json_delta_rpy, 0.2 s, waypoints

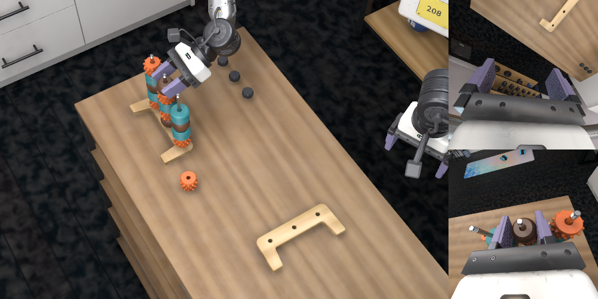R 539 -502 179, 82 -38 -43, -42 -91 0, 42. L 508 89 385, 0 0 -100, 0 -100 0, 94. Camera 1292 206 1516, -44 -31 -85, -58 81 0

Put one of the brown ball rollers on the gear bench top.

{"right": {"position": {"x": 0.0, "y": 0.0, "z": 28.0}, "grip": 0.30}, "left": {"position": {"x": 0.0, "y": 0.1, "z": 0.0}, "rotation": {"roll": 0.0, "pitch": 0.0, "yaw": 0.1}}}
